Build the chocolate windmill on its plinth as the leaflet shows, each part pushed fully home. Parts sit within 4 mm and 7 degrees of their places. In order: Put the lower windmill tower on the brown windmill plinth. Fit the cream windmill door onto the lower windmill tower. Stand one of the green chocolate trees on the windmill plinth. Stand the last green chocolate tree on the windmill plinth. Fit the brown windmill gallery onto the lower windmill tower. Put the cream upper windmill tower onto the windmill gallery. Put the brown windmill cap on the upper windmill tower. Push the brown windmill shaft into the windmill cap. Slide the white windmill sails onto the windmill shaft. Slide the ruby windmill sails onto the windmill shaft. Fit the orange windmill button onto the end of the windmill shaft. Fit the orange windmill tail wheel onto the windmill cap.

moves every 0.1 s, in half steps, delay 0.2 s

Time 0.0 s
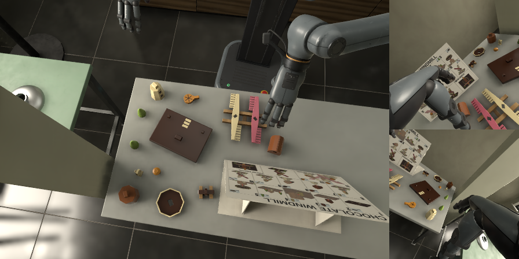C572 R453667402500600501473501404096t517487622i529606624m506607625r482607621e459688484 L552679329500600500526500597096t517513622i529394623m506393625r482393621e646635373

hold
R500498500 L500498500
R500490500e500490500 L500490500e500490500
R500480500e500480500 L500480500e500480500
R502472501e502472501 L502472501e500470500
R502464501e502464501 L502464501e500464500
R500456500e500456500 L500456500e500458500
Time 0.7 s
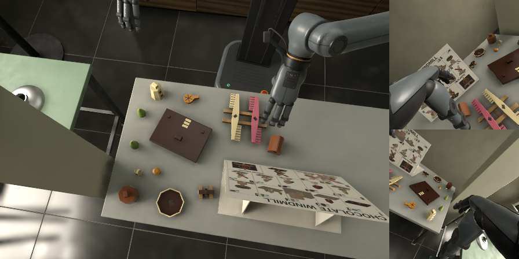C572 R453664402500600501473501404096t517487622i529606624m506607625r482607621e459684483 L552675329500600500526500597096t517513622i529394623m506393625r482393621e646631373

R500448500e497452498 L500450500e500454500
R500448500e497450498 L500448500e499454502
R500452500e497454498 L502452501e500456500
R500456500e499458497 L500456500e500458500
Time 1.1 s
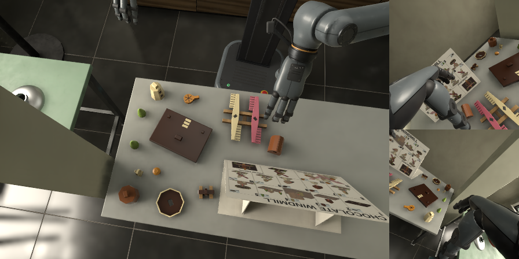C572 R453654402500600501473501404096t517487622i529606624m506607625r482607621e459673483 L551665329500600500526500597096t517513622i529394623m506393625r482393621e646622374

R502458501e500460500 L500458500e500458500
R502462501e502462501 L500460500e500460500
R500460500e500460500 L500460500e500460500
R500460500e500460500 L500460500e500460500
